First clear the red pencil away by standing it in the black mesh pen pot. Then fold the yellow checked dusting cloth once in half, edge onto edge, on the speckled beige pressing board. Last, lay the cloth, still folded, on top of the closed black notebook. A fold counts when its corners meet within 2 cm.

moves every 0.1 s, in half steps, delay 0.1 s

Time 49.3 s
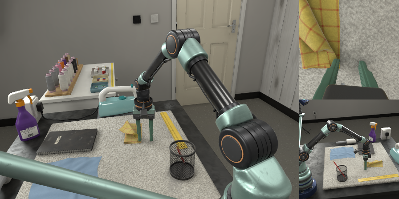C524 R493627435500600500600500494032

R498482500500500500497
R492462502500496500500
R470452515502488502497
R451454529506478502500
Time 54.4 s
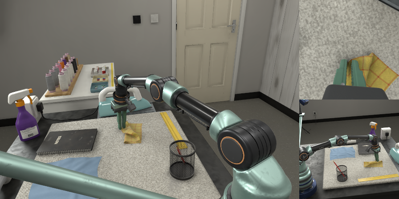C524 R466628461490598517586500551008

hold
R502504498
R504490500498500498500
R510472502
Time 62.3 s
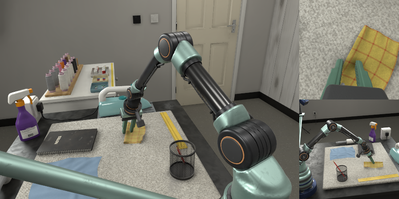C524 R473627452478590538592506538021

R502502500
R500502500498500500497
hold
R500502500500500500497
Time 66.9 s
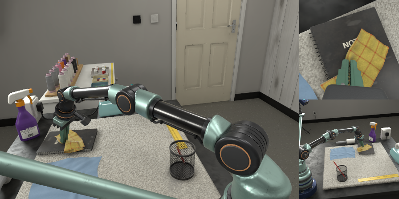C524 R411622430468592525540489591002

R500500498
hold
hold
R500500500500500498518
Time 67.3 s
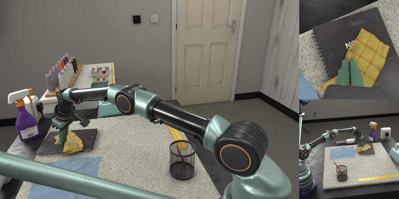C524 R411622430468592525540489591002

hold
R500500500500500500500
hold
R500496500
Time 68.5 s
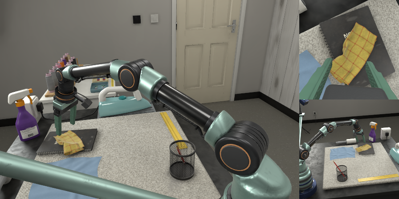C524 R422602426478596518543493590065

R562476491479512478500
R554484493484510480500
R534492495490506488500
R516498498494504494500
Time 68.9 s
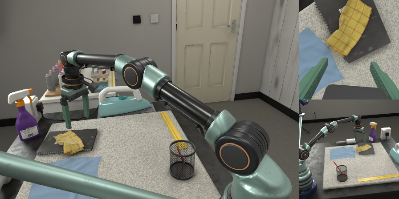C524 R433597425492599507549498587078

R506500500
hold
hold
hold
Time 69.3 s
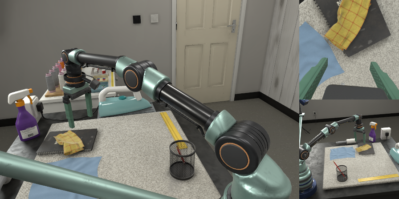C524 R436597424495600505550499586078

hold
hold
hold
hold
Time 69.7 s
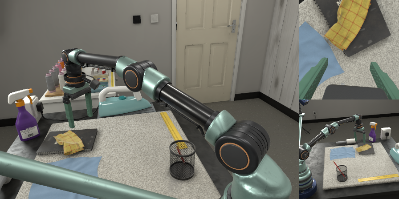C524 R436597424495600505550499586078

hold
hold
hold
hold
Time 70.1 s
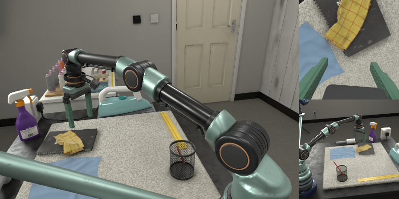C524 R436597424495600505550499586078

done
